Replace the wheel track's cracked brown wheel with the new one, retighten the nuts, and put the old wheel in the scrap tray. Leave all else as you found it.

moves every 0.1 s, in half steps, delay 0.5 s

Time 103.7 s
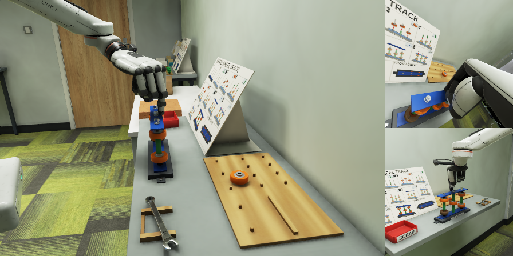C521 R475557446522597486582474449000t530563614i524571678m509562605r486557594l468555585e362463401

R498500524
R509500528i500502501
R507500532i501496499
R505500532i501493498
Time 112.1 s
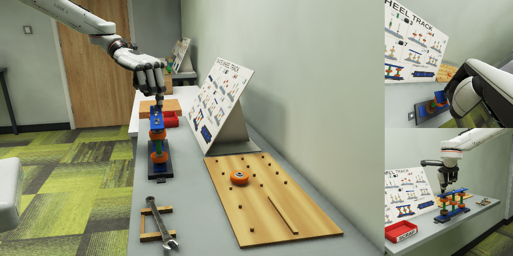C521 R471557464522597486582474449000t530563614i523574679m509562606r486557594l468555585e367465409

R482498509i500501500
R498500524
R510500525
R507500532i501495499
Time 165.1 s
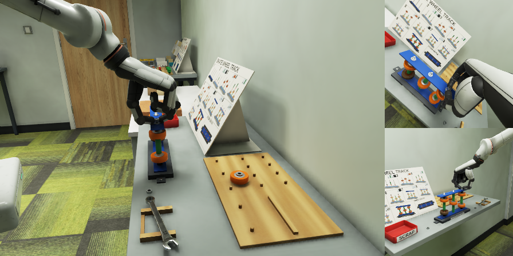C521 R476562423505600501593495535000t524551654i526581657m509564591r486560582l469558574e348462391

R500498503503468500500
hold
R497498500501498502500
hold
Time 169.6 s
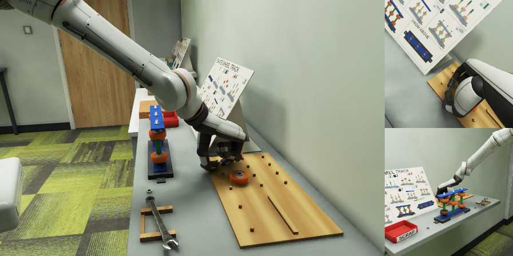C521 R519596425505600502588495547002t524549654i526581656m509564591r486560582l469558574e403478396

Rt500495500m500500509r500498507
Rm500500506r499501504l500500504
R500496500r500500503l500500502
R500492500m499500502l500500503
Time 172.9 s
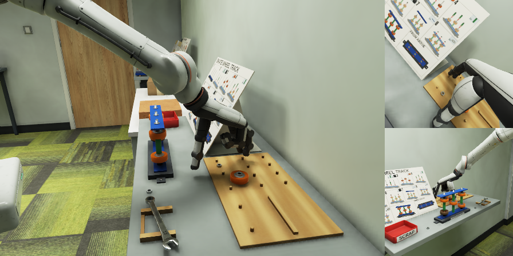C521 R519586425505600502588495547136t522485675i533647678m509649678r486557594l470555584e399475396

R499422498t500513500i500490500m500488500
R500422500t500512500i500488500m500488500
R500424500t500510500i500488500m500488500
R498422501t500509500i500489500m500488500
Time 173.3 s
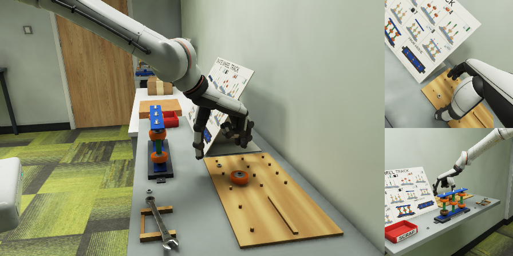C521 R519577425505600502588495547113t522501677i534635679m509636678r486557594l470555584e396473395

R497422500t500509500i500488500m500488500
R496430501t500508500i500488500m500488500
R490444503501502502500t500509500i500488500m500489500
R475466510501506502500t500508500i500495500m500495500
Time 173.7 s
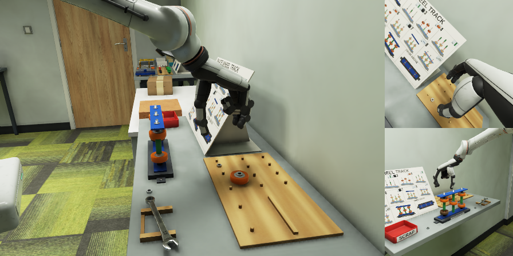C521 R519561425505600502588495547083t521516677i534622678m509620678r486557594l470555584e391471395

R452488517500510500500t500503500i500494500m500497500
R437504524499512498500t500499500i500499500
R430508527500512500500t501504499i500496499m500496499r500500499l500500499
R430508527498514501500t500502500i500499500m501500500r499500500l500501500
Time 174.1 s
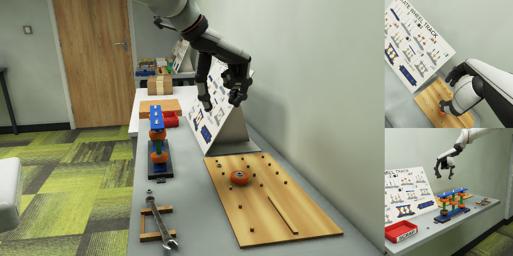C521 R519545425505600502588495547057t521527677i534607678m509604678r486557594l470555584e387469395

R429508525498514501500t500504500i500497500m500499500r500500499
R427508527498514501500t500499500i500500501m500502500r500500501l500500501
R427508527498514501500t500499500m500501500
R430508527498514501500i500501500
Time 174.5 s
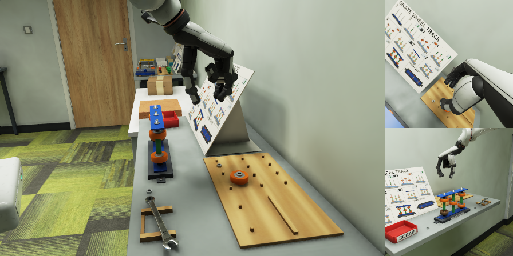C521 R508543429505600502592494539047t521531677i534601678m508599678r486557594l470555584e378466395

R430510527500514503500
R433510527500514503500
R436512525498512501500
R451520518498508501500
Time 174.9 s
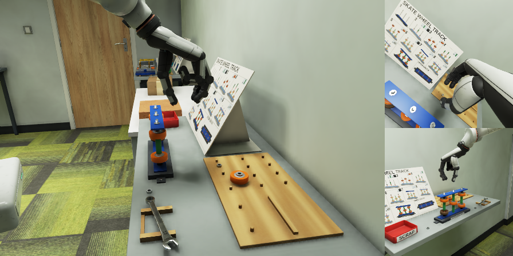C521 R493545435506600502596494529043t521534676i534599678m509599678r486557594l469556585e363463394

R472534509500506503500
R490534503
hold
R500502500
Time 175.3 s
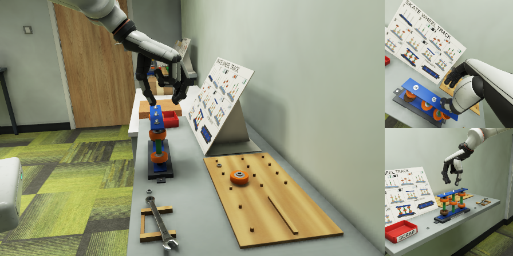C521 R478548441506600501598494518044t521534677i534599678m509599678r486557594l469555585e351462391

hold
hold
hold
hold
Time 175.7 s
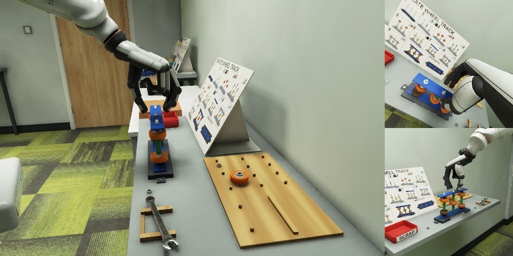C521 R472554443505600501599495514044t521534677i534599678m509599678r486557594l469555585e348462390

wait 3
R502514499
R504528499
R502530499
R499520498
R499510498
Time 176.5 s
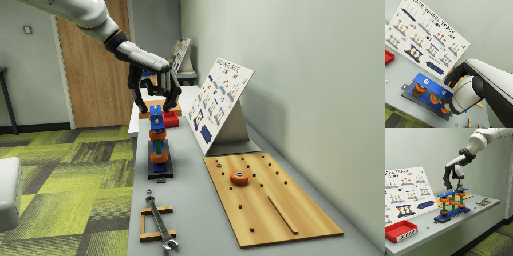C521 R472554443505600501599495514044t521534677i534599678m509599678r486557594l469555585e348462390

hold
hold
Rt500503500i500497500m500497500
Rt500505500i500494500m500495500
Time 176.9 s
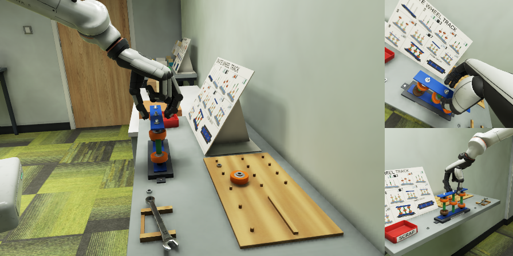C521 R473560443505600500599495514044t521534677i534599678m509599678r486557594l469555585e350462391

Rm500495500
Rt500504500i500494500m500495500
Rt500499500i500494500m500495500
Rt500500499i500499500m500499500
Rt501509498i499497499m500498499r500501498l501500498
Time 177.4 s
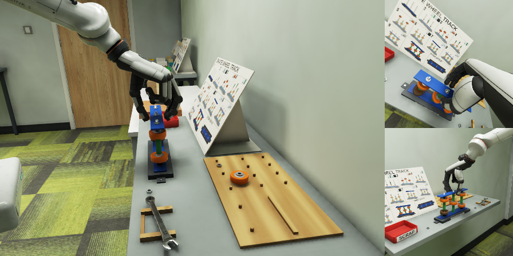C521 R473560443505600501599495514041t521535677i534597678m509598678r486557594l469555585e350462391

Rt501517497i499494498m500495498r500500496l501501496
Rt502521495i499491497m499492497r500500496
Ri499490497r500500496l501501496
Rt501520495i498488497m499490497r500500496l501501496
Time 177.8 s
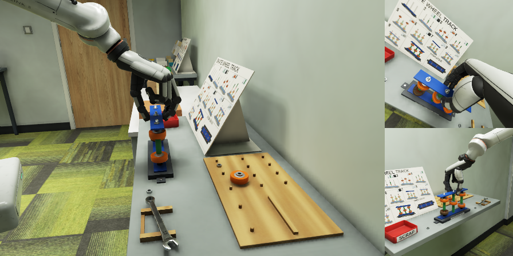C521 R473560443505600501599495514034t521536677i534591679m509592678r486557594l469555585e350462391

Rr500500496
Rr500501496l500501497
R499498498i499489497r500501496l500501497
R499488498
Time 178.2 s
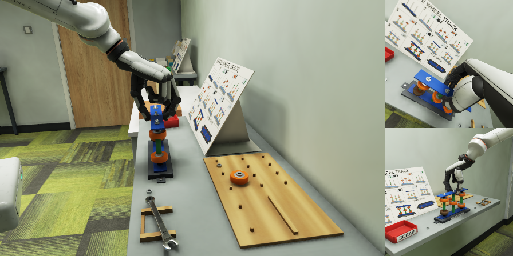C521 R473560443505600501599495514031t522540676i534592678m509592678r486557590l470556581e350462391

R500480500r499501496l500501497
R500474500
R500474500
R499472498m500491496r500502499l500501499
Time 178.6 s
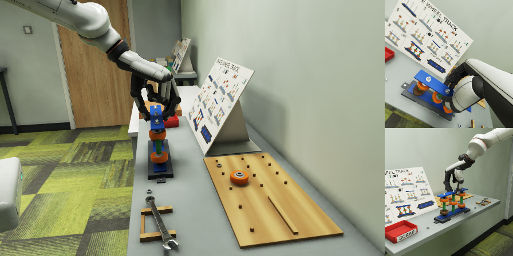C521 R473560443505600501599495514030t521540676i533591678m508592678r486558584l470558576e350462391

R500472503
R501474517
R499478534500498500500r499502499
R497486558
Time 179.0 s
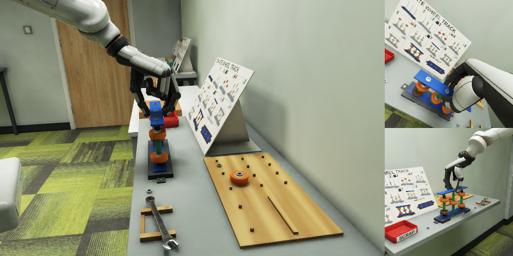C521 R473555443505600501599495514030t521539676i534591678m508592678r486558581l469559573e349462390

R496494576
R497500586500498500500
R495500588
R495500588
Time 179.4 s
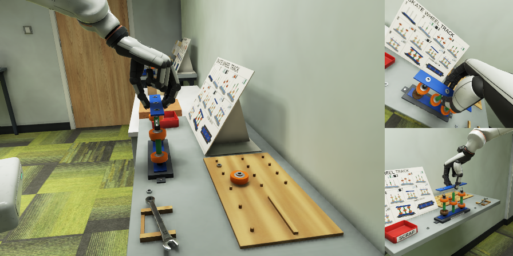C521 R473551446505600501599495514030t521539676i534591678m509592678r486560580l469560573e348462390

R495500588502498499500
R495500588502496499500
R495498588
R495498588503496500500
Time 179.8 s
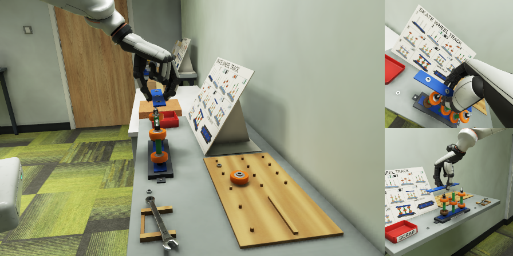C521 R472549463505600500599495516030t521539676i534591678m509592678r485561580l469560572e355462393

R497498586
R497498586
R495500588502498499500
R495502588
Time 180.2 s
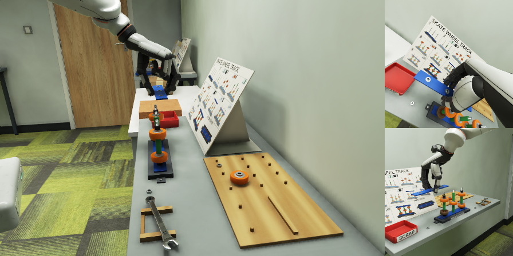C521 R471550483505600500598495517030t521539676i534591678m509592678r485561580l469560572e363463401

R497508584502498499500
R496526576503498500500
R495544568
R497564545502498499500
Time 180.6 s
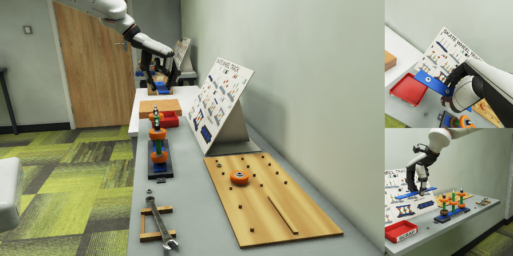C521 R470550503505600500598495518030t521539676i534591678m509592678r485561580l469560572e370466412

R497578525
R499586508
R499582498
R498574494t503521495
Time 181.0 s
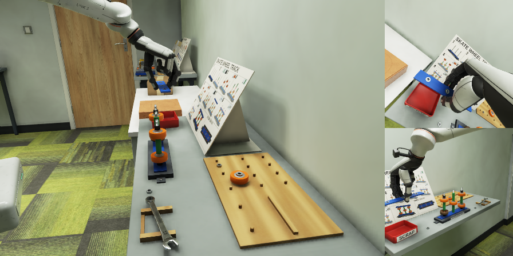C521 R469556524504600500598496519030t521539676i534591678m509592678r485561580l469560572e377474428

R499558496
R499538496
R499524496
R499514496
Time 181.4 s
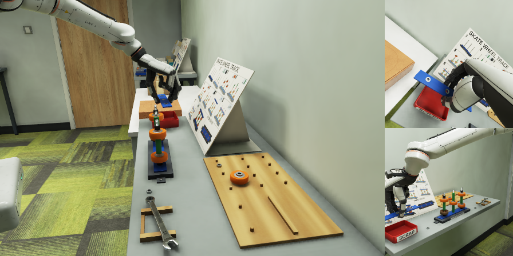C521 R469572528505600500598495520030t521539676i534591678m509592678r485561580l469560572e380477433

R499512498
R499508498
hold
hold
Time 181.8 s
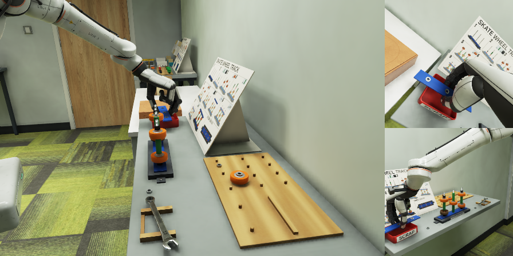C521 R469584528505600501598495520030t522539677i534591678m509591678r485561580l469560572e382480436

Rt501515496i499492498m500493498
Rt500505499i500497499m500498499
Rt500499500i500501500m500501500
Rt500499500i500501500m500501500
R499500496t500499500i500502500m500502500
Rt500498500i500502500m500502500
Rt500495500i500507500m500506500r500499502l500499502
Rt500490500i500511500m500510500r500500505l501497506
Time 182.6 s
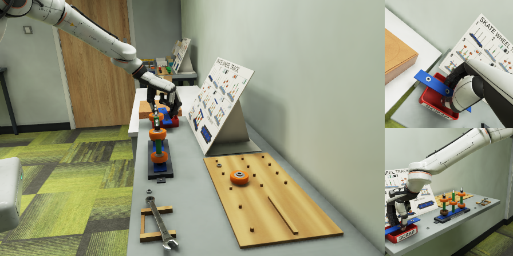C521 R469586528505600501598495520032t521538677i534591678m509592678r485561580l469560572e383480437

Rt500492500i500510500m500509500r500499506l501498504
Rr501495506l501498507
Rt500499500m500504501r501496506
Rr500499507l501499505
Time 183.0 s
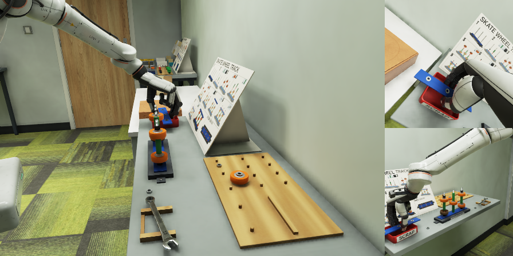C521 R469587528505600501598495520037t521536677i534594678m509595678r485561580l469560572e383480437

Rl501499503
Rm500502500r500500503
R499492498m500502500r500500501
R499476498m500502500l500500501
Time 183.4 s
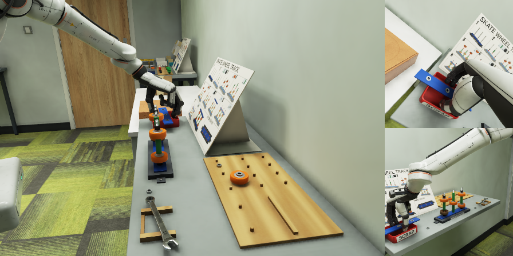C521 R469587528505600501598495520055t521528677i534605678m509604678r486557588l469557580e382480437

R500460497
R501450492500498500500m500499500
R500452480501496502500
R500460454501492502500
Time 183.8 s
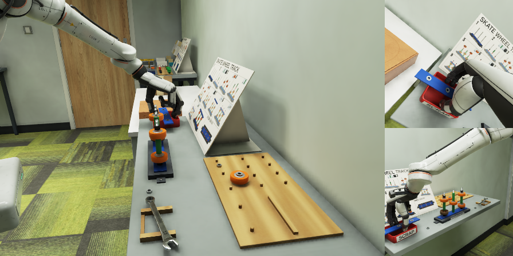C521 R469586527505600501598495520056t521528677i534606678m509605678r486557593l470555584e382480437

R500468429500486503500
R501468408498480504500
R502466392498478504500
R502464386499478506500
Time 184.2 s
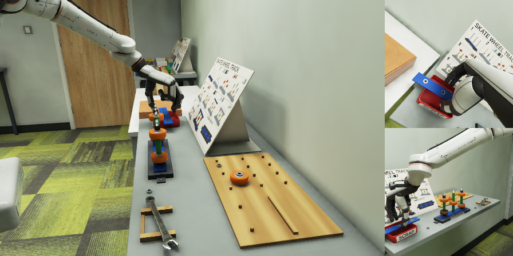C521 R469578526505600501598495521057t521527677i534606678m509606678r486557594l469556585e381478435

R501466388499478506500
R501466390498478504500
R501468395498480504500
R502468399498482504500
